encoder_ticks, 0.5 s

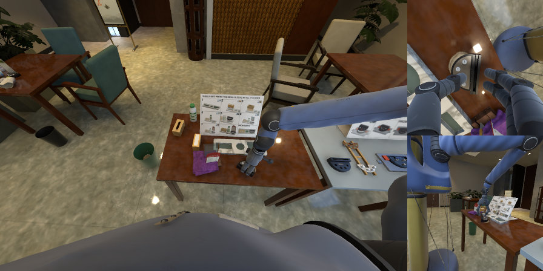R joints 90 48 -121 132 -65 -18 22, 478 -236 832, -4 2 -100, -85 53 4, 36, tips 0 -30 176, 15 29 178, -15 29 178. Torso joints 780. Base. Camera 129 -1 1587, 59 5 -80, 8 -100 0
3072,2591,667,3547,1308,1839,2294,36,0,-30,176,15,29,178,-15,29,178,780,0,0,2048

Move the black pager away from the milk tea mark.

3050,2579,652,3523,1334,1821,2281,36,0,-30,177,15,29,178,-15,29,178,779,0,0,2048
